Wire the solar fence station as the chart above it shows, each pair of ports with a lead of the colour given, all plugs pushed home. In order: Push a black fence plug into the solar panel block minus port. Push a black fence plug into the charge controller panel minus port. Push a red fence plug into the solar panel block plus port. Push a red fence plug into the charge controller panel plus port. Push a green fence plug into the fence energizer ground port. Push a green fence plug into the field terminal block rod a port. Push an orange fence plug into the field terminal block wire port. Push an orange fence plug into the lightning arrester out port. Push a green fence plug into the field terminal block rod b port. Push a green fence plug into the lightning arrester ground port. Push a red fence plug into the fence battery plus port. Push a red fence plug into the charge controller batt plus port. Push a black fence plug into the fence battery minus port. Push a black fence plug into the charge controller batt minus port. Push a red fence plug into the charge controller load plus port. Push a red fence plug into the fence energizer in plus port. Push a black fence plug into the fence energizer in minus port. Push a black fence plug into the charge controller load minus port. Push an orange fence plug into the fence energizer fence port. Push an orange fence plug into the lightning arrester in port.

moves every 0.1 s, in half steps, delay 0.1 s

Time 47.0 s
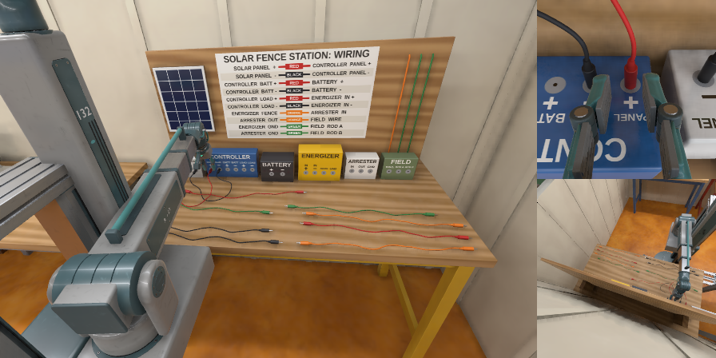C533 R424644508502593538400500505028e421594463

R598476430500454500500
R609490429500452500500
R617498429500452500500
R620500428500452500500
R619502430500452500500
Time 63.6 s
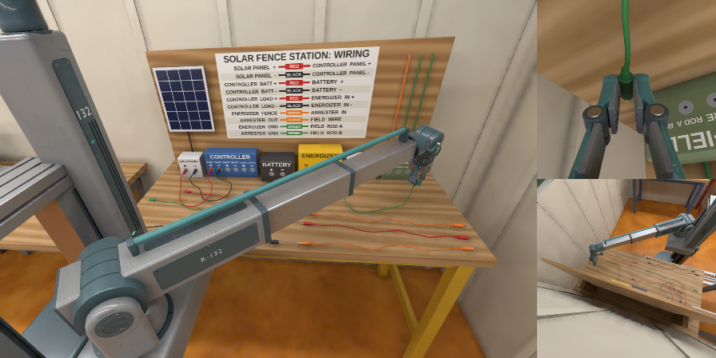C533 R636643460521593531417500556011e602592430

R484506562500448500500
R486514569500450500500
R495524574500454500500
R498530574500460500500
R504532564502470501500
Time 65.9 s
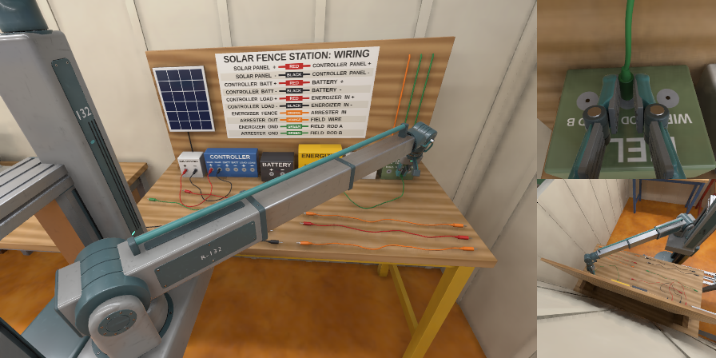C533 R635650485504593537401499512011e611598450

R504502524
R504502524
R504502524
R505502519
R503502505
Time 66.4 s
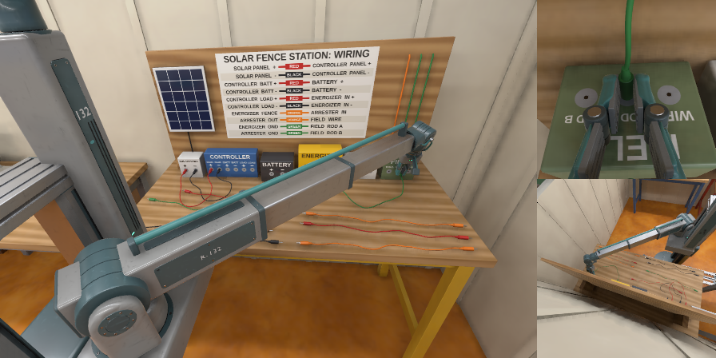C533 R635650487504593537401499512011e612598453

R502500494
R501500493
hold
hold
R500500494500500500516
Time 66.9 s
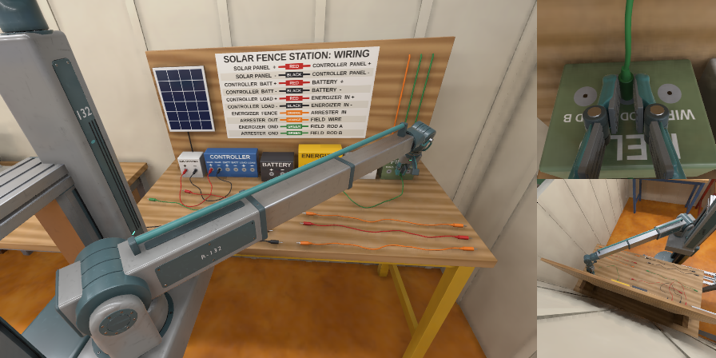C533 R635650487504592538401500512011e611598452

hold
hold
hold
hold
hold
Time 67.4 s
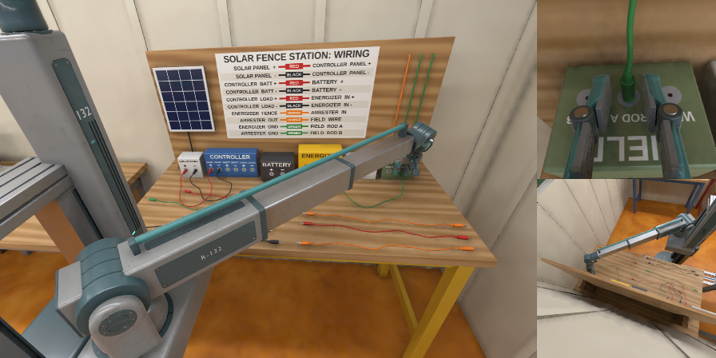C533 R635650486504592538401500513028e611598451

R499484492500504500500
R498458477500512500500
R499440457500526500500
R502440439500538500500
R508458428500546500500
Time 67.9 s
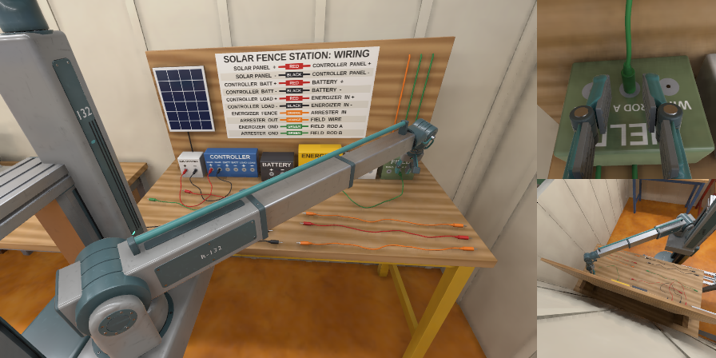C533 R635645484507592537402500518028e610593449

R516478422500550500500
R520492423500550500500
R520500423500552500500
R519504425500552500500
R519504422500552500500
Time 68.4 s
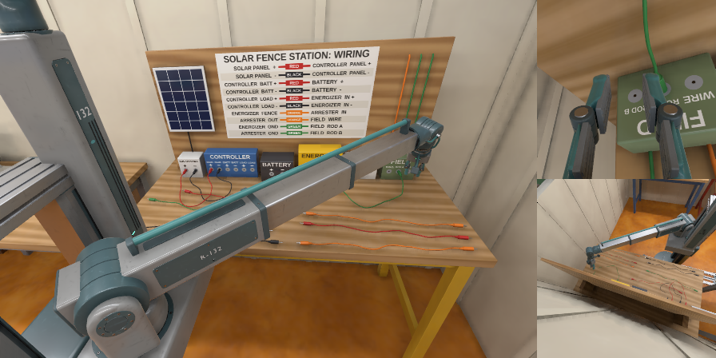C533 R638640468518592533413499550027e605589437

R519504422498552499500
R519502422498552499500
R520502423500552500500
R520502423500552500500
R520502423500552500500
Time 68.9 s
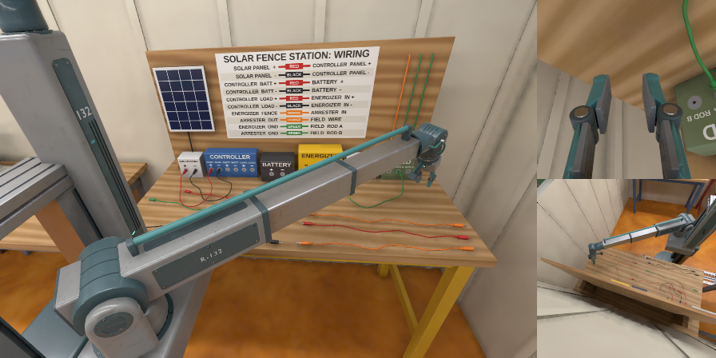C533 R641640454528593525434500575028e603589427

R522502424500550500500
R522502424500550500500
R525504424500552500500
R523504423498552499500
R523504423498552499500
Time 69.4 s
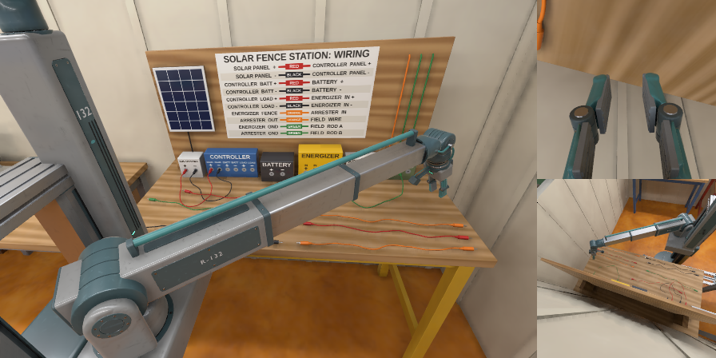C533 R646641437536593513469499595027e603590419

R522506424499552502500
R520510426499552502500
R518524432500548500500
R516542443498544499500
R511544459498534499500
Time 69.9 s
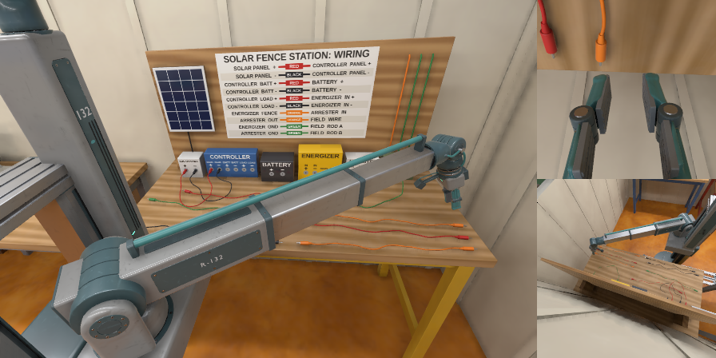C533 R650643422538593499504500600027e606591412

R507532480
R502516491500510500500
hold
hold
hold
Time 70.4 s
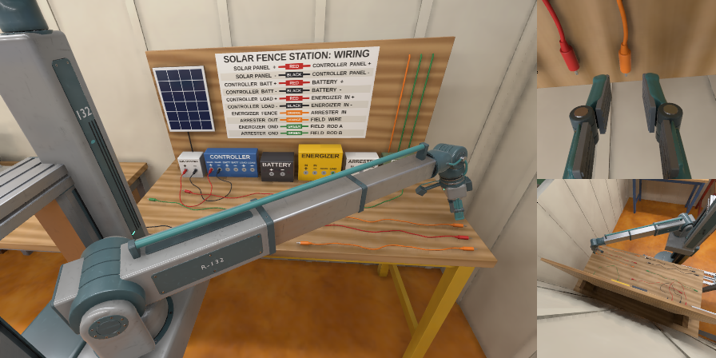C533 R651648417537592493519500598027e608597411

R511522496
R518540494500498500500
R522552492
R518550494
R511542496
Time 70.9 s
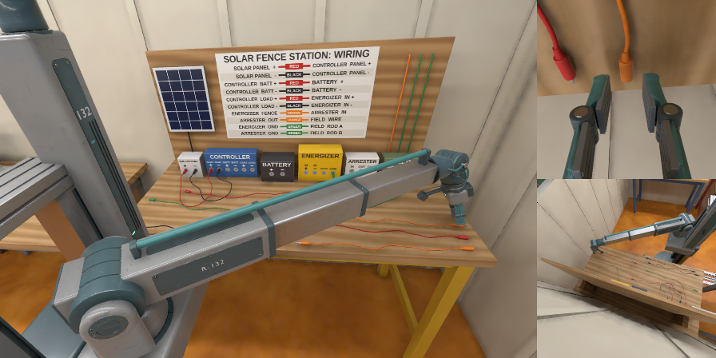C533 R654654416537593493519500598027e610601410

R506532500
hold
R500510500
hold
R500502500500500500472
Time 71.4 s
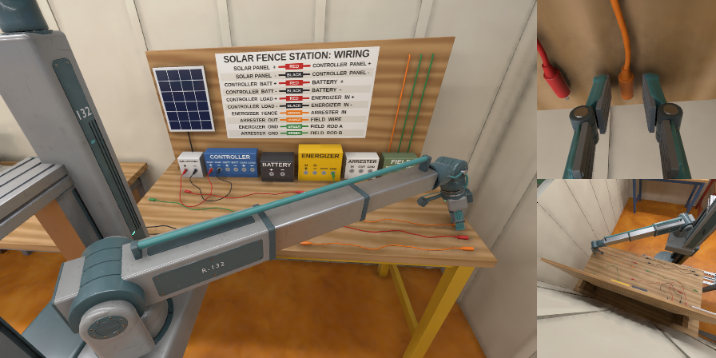C533 R655659416537593493519500598028e611606410

R500500500
hold
hold
hold
hold
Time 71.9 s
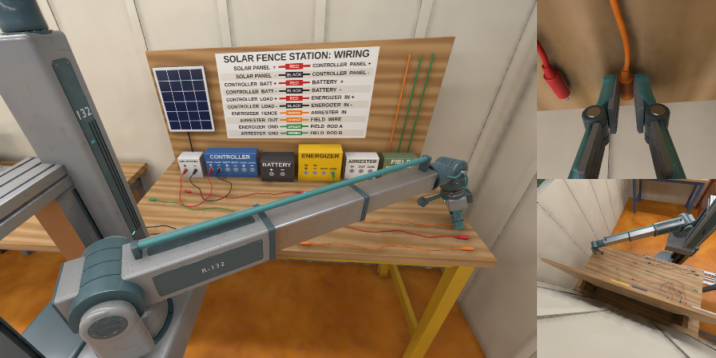C533 R655659416537593493519500598012e611606410

hold
hold
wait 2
R496470505500490500500
R493442512500480500500
R485418524500468500500
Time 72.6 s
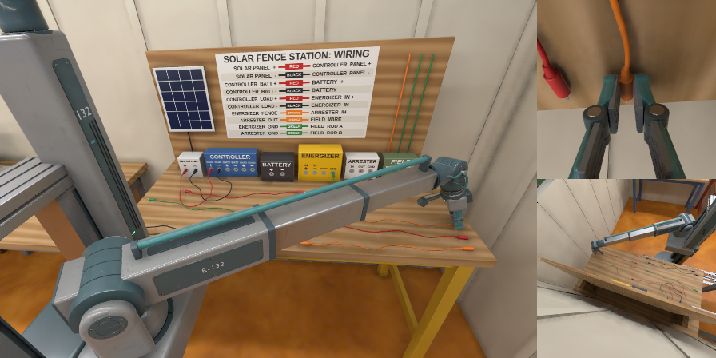C533 R655659416537593493518500598011e611606410

R478416536500458500500
R470436548500454500500
R465460557500450500500
R462480564500450500500
R459492567500450500500
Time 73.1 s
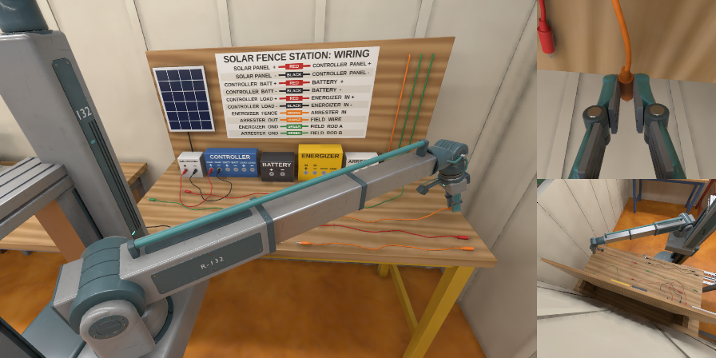C533 R650645423538593504491500600011e606593411

R459496570500450500500
R459498570500450500500
R458498572502450501500
R458498572502450501500
R458496572500450500500
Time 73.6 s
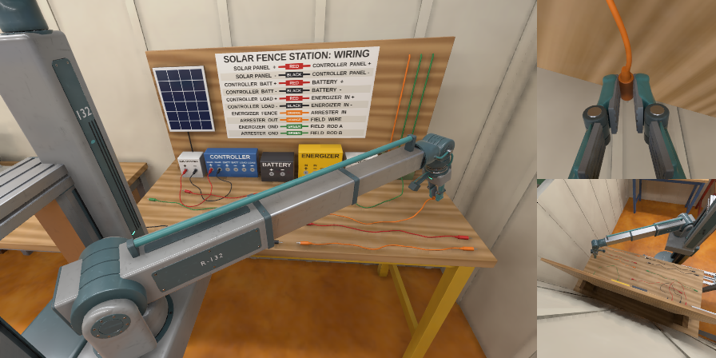C533 R643643435535593515460500592011e601592417

R458496572500450500500
R458498572500450500500
R460498573500450500500
R461498572500450500500
R459496570502450501500
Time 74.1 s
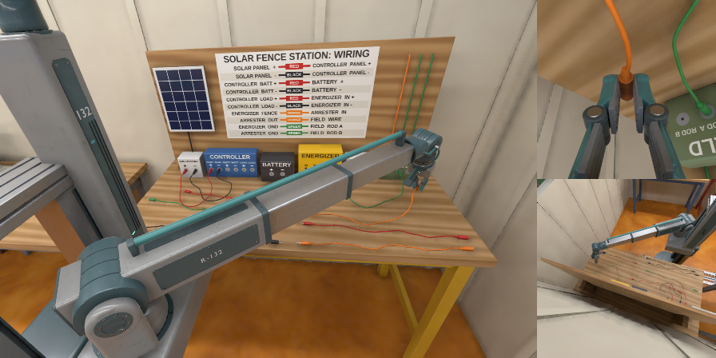C533 R634643452526593527428500570011e597592425

R459498570502450501500
R461500572502450501500
R465508575500450500500
R471518578500450500500
R481528578500454500500
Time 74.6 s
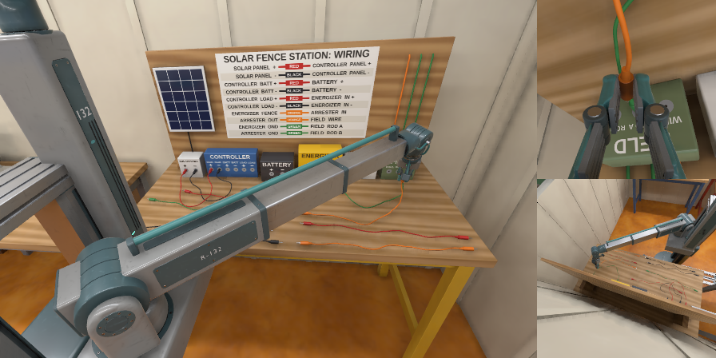C533 R626643466515593535409500540011e596592434

R492534574500460500500
R498532561502470501500
R504526545500478500500
R502514528
R501506514500494500500
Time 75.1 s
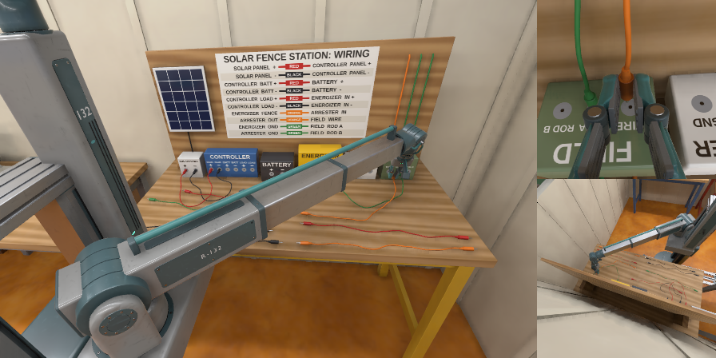C533 R624649480505593537401500515011e600597445

hold
hold
hold
R500500506
R500500513
R501500517
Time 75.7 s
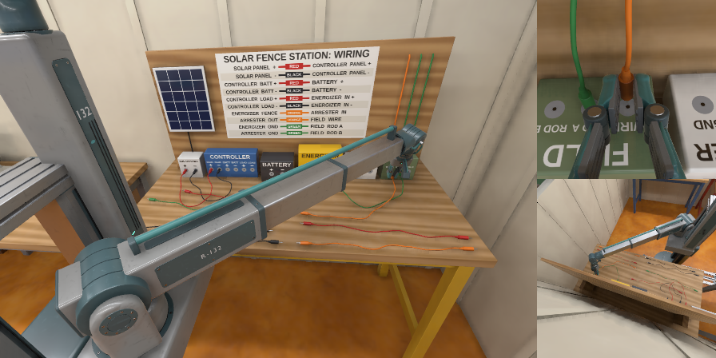C533 R624650482504593537401500512011e601598447

R503500518
R503500518
R503500518
hold
hold
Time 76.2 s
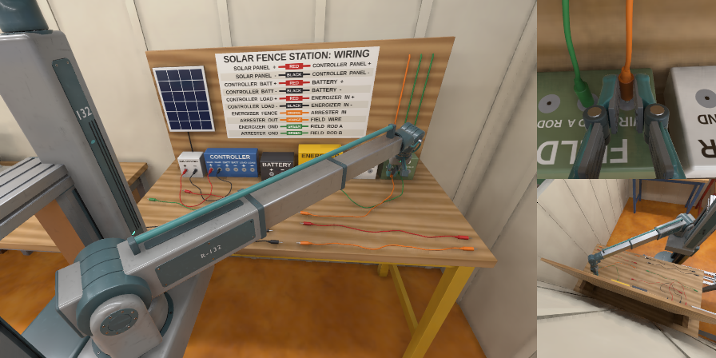C533 R625650486504593537401500512011e601598451

R502500504
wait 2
R502500510
R504500517
R504500524
R504502524
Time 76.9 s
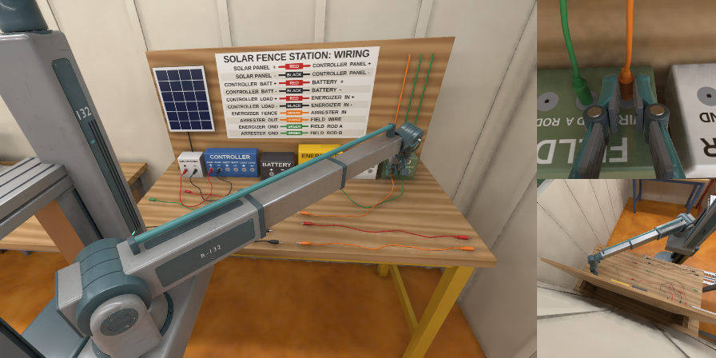C533 R625650487504593537401500512011e601598452

R504502524
R503502518
R502500504
R500500494
hold
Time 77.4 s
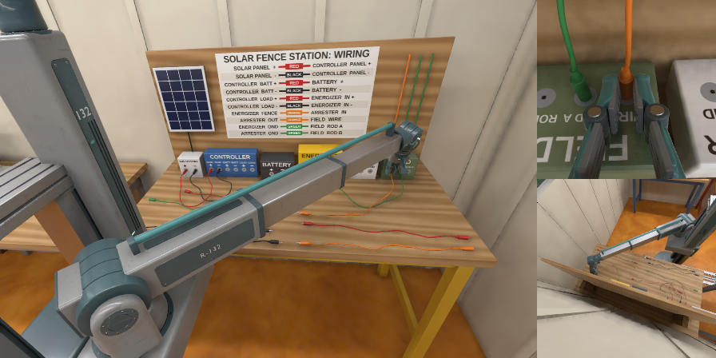C533 R625650489504593536401500512011e602598454

R500500494
hold
hold
R498498496500500500516
hold
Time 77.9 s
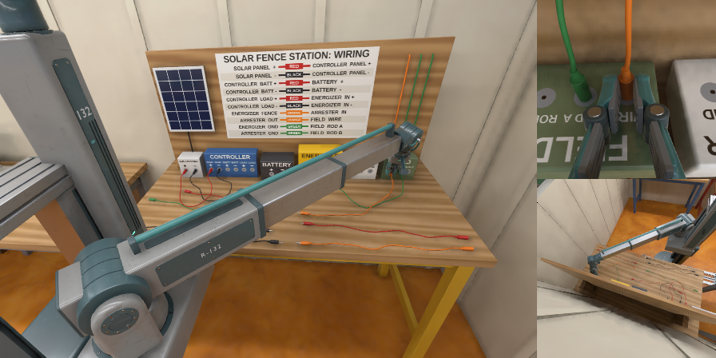C533 R625650489505592538401500512011e601598453

hold
R500500497
hold
hold
R498486493500496500500
R494462479500488500500
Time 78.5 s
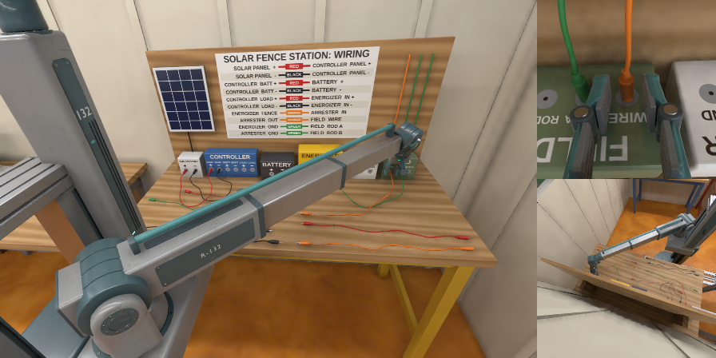C533 R625650488505593538401500513027e601598452

R474444463500478500500
R446442447500466500500
R417458441500458500500
R394476440500452500500
R383488441500450500500
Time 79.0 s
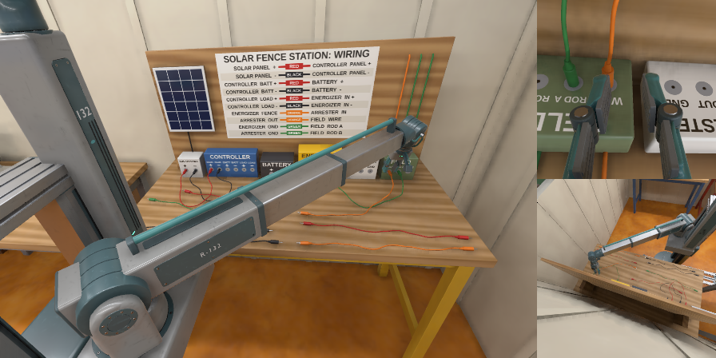C533 R618641480499593538400500496027e598590445

R377496441499450502500
R374502441499450502500
R375506440499450502500
R374506439500450500500
R374504436500450500500
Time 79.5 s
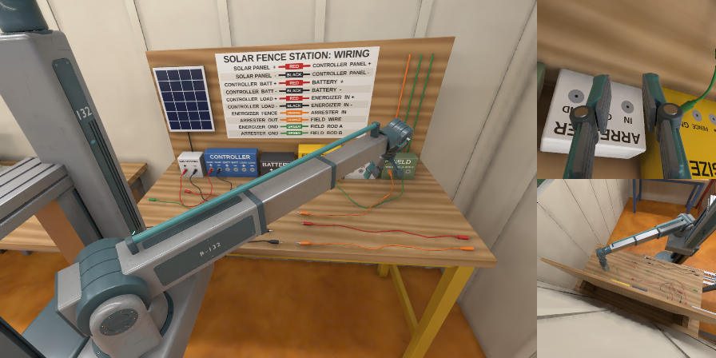C533 R593640469486593535407500462027e580589435

R374502436500450500500
R375502437499450502500
R377502441499450502500
R379504442499448502500
R376506443499448502500
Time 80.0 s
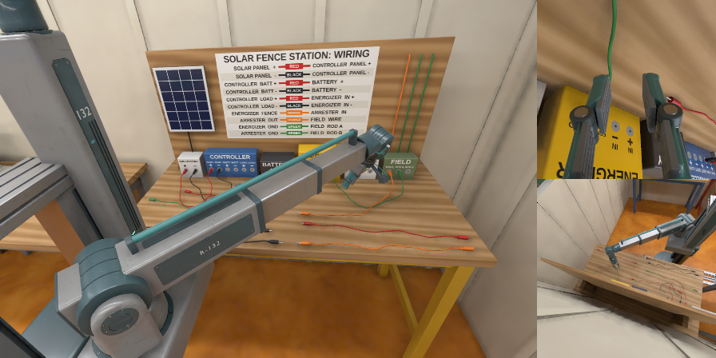C533 R568641456475593528426500433027e561590425

R374506441500450503500
R374510441500450503500
R377516441500450500500
R393528450500454500500
R419540463500462500500
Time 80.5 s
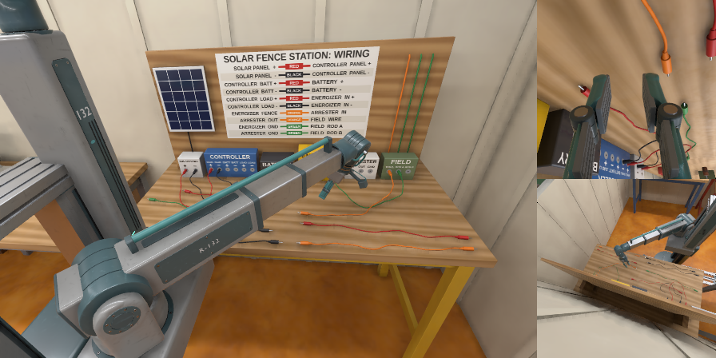C533 R543642444466593517454500411027e542591419

R448538478499474502500
R473526488499484502500
hold
hold
hold
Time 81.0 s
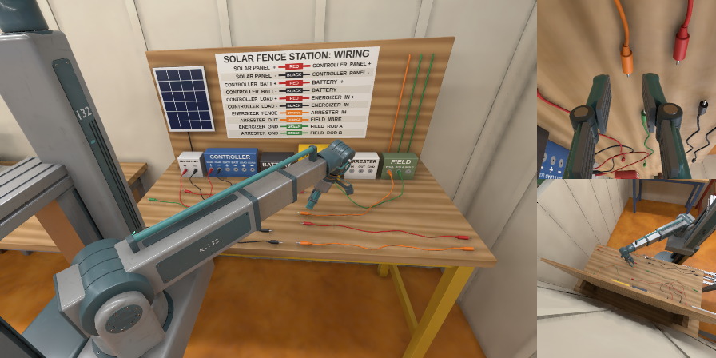C533 R531648439464593511472500404027e532597417

hold
R489520504500498500500
R481540507500496500500
R478552508500494500500
R484548507
R492540504
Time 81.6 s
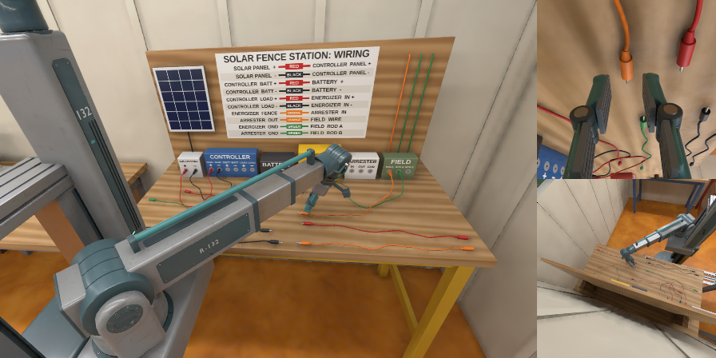C533 R529653440463592510474500404027e531601418

R496530502
hold
R500510500
hold
R500502500500500500472
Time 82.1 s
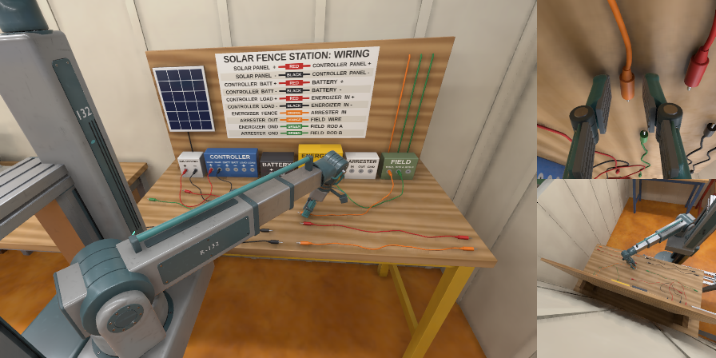C533 R528659441463592509475500403028e530606418

R500500500
hold
hold
hold
hold
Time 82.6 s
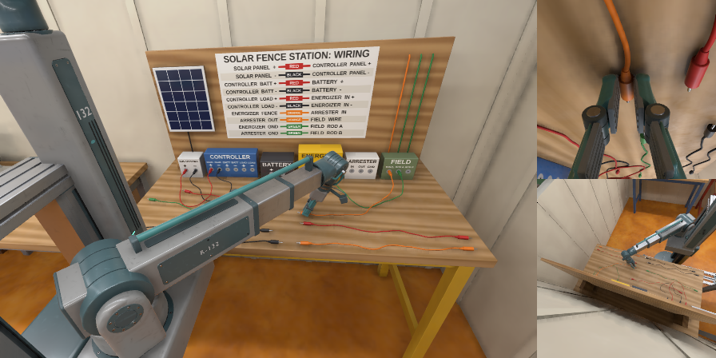C533 R528659441463592509475500403012e530606419

hold
hold
R505470504500508500500
R512442507500516500500
R528420516500528500500
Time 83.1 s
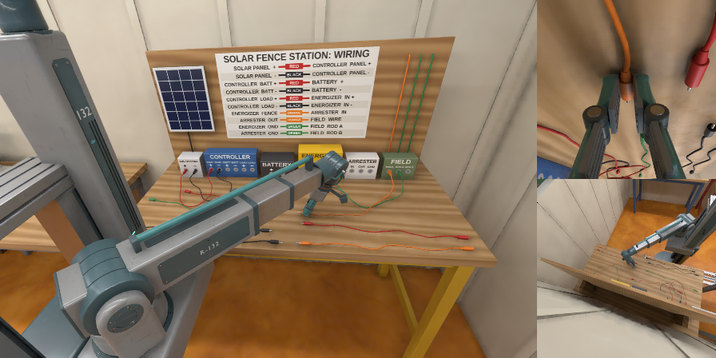C533 R528658441463592510474500403011e530605418

R545418524500538500500
R565438534500546500500
R579460540500548500500
R588482545500550500500
R594492547500550500500
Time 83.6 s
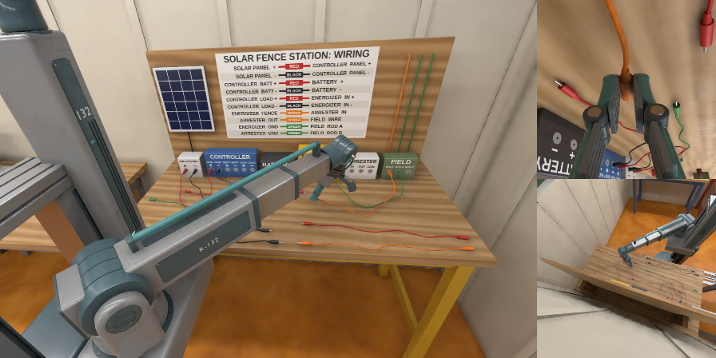C533 R538645446467593518450499413011e537593419

R595496548501550498500
R595498548501550498500
R595498548501550498500
R595498548500550500500
R595498548500548500500
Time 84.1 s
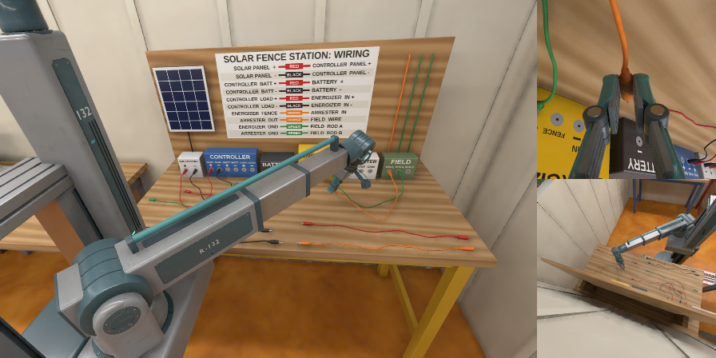C533 R557643455475593529423500436011e550592424

R595498548500548500500
R594498547501550498500
R594498547501550498500
R592498549501550498500
R591500550500550500500
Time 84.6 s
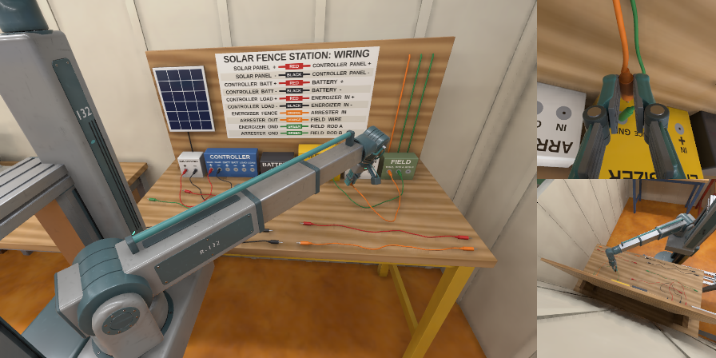C533 R576643465486593535406499466011e563592430

R583506557500550500500
R572516563500548500500
R554526569501542498500
R536532569500536497500
R520530561501526498500
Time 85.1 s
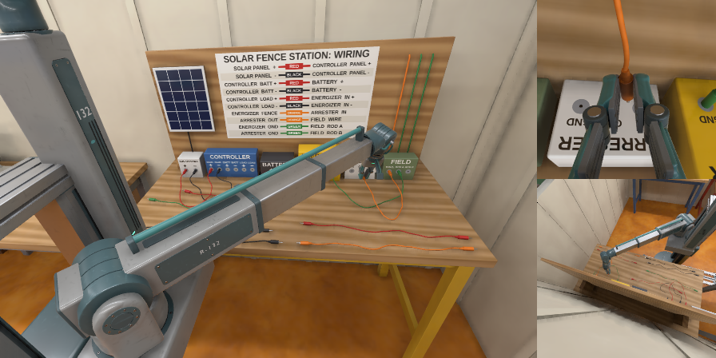C533 R592645476499593538400499499011e572594440

R507524548500518500500
R502516528500512500500
hold
hold
hold
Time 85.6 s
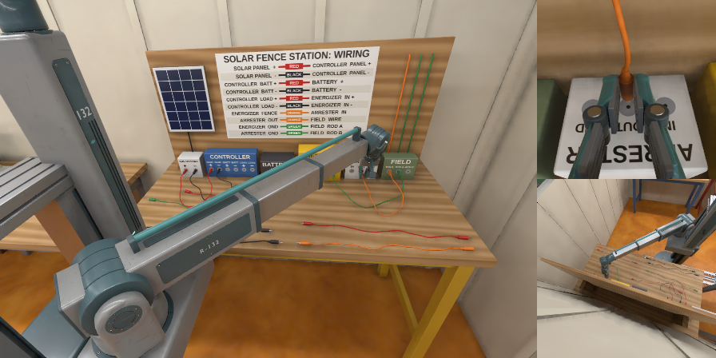C533 R595650485504593538401500512011e572598448

hold
R502500507
R503500513
R503498515
R501498517
R501498517
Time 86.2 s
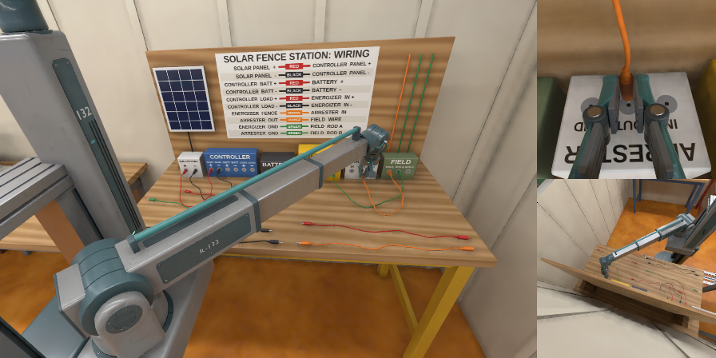C533 R595650487505593537401500513011e572598450

R501500517
R503500513
hold
hold
hold
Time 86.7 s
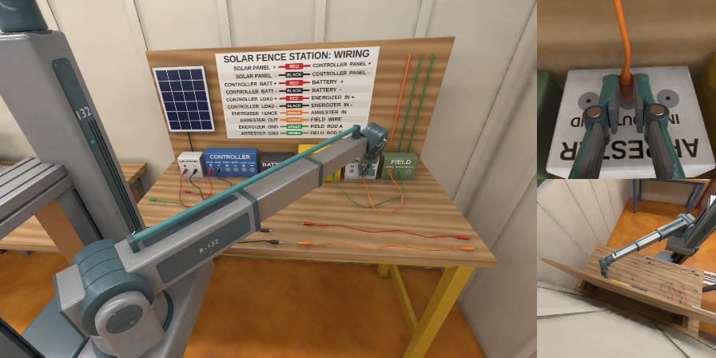C533 R595649489504593537401500513011e573597452

hold
hold
R501502508
R501502514
R503502521
R504502527
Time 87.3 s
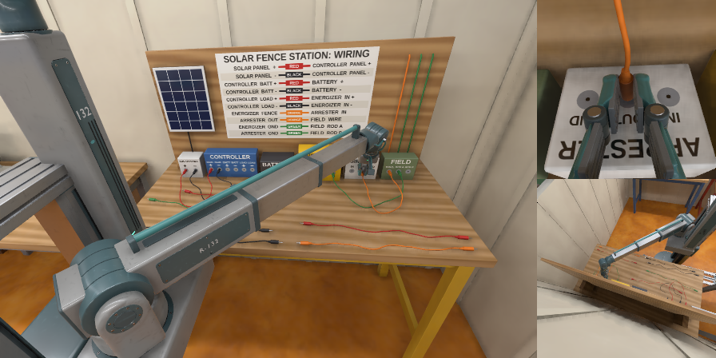C533 R595649490505593537401500513011e573598453

hold
hold
R502502504
R503502497
R502500494
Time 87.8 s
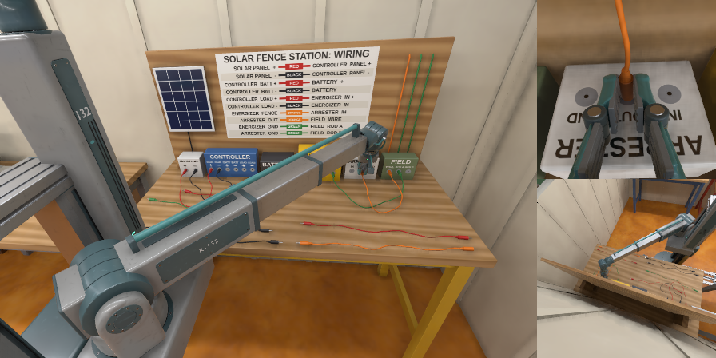C533 R595650491504593536401500513011e573597455

R501500496
hold
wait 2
R500500497500500500516
hold
hold
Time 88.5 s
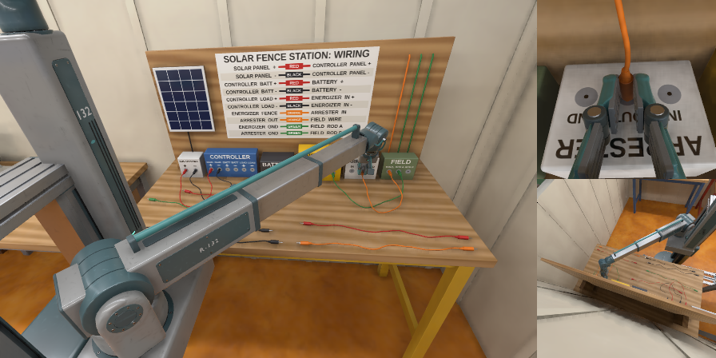C533 R595650491505592538401500513011e573598454

hold
hold
hold
R500496497
R499474486
R497450469
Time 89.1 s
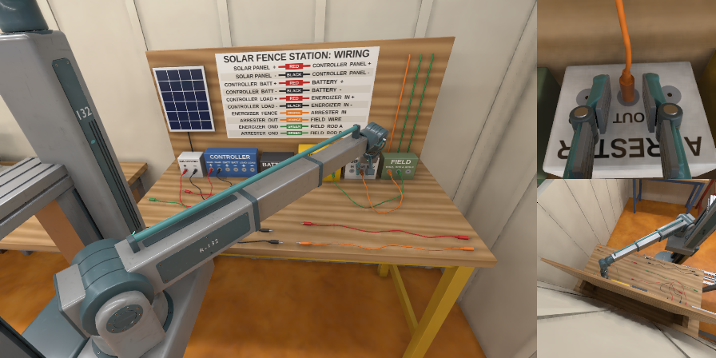C533 R595650491505593538401500513028e573598454

R495436438
R491438411
R490452400
R489464404
R491480433
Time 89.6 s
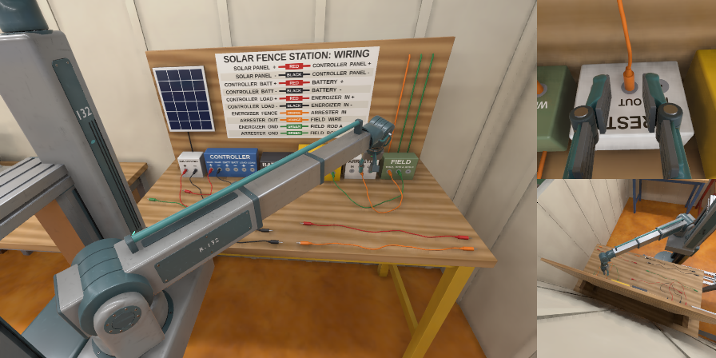C533 R594639478505592538401500513028e571588442

hold
R499496486
hold
hold
hold
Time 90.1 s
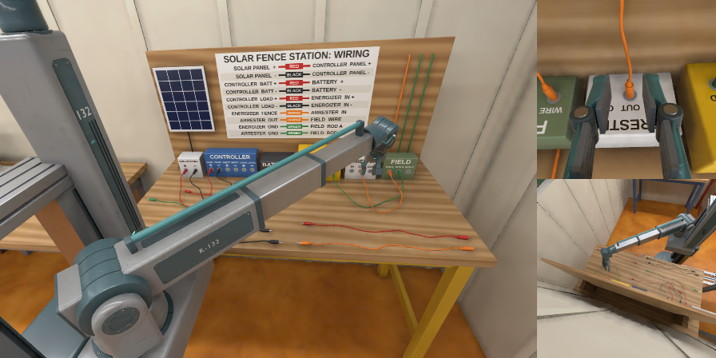C533 R593636470505592538401500513028e570586434

B505500500
B517500500
B531500500
B539500500
B535500500
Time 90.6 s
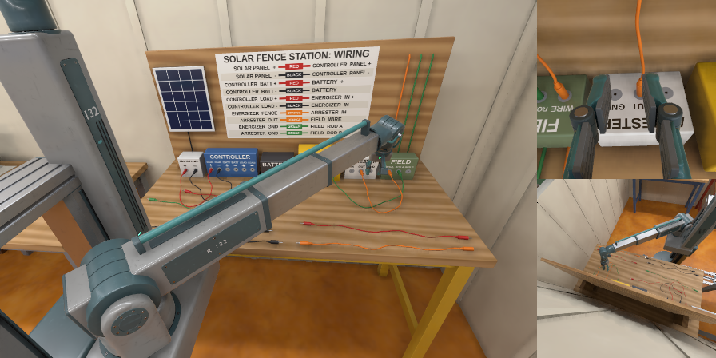C533 R599636469505593538401500513028e577586433

B520501500
hold
hold
hold
R503502500
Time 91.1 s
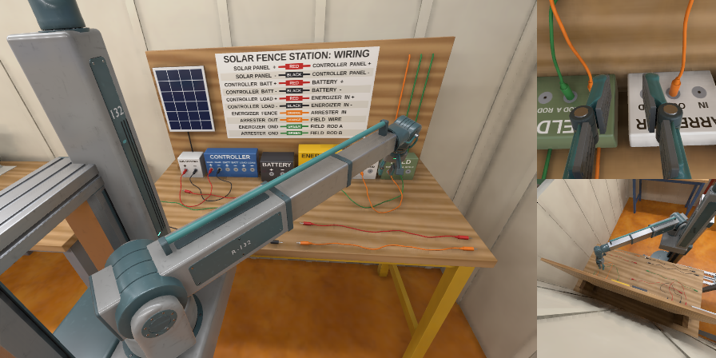C533 R609636468504593538401500512028e586586432

hold
hold
hold
hold
R473502495500510500500
R441502490500522500500
